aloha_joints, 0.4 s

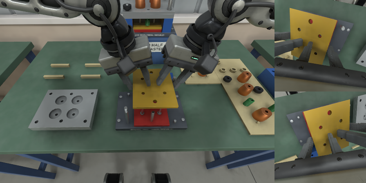R joints 98 47 -90 122 -77 75 -106, 358 -88 152, 0 30 -95, -2 95 30, 42. L joints 112 27 -105 115 -72 60 -96, 356 -4 151, 0 -30 -95, -2 95 -30, 43. Torso joints 382. Base. Head 0 52. Camera 115 0 420, 62 0 -79, 0 -100 0
[1.956, 0.464, -1.835, 2.006, -1.256, 1.050, -1.671, 0.39, 1.712, 0.813, -1.571, 2.126, -1.351, 1.309, -1.855, 0.38, 0.382, 0.000, 0.000, 0.000, 0.001, 0.907]

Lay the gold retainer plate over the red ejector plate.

[1.944, 0.453, -1.838, 2.016, -1.292, 1.003, -1.654, 0.36, 1.688, 0.821, -1.571, 2.145, -1.377, 1.254, -1.846, 0.35, 0.382, 0.000, 0.000, 0.000, 0.000, 0.906]
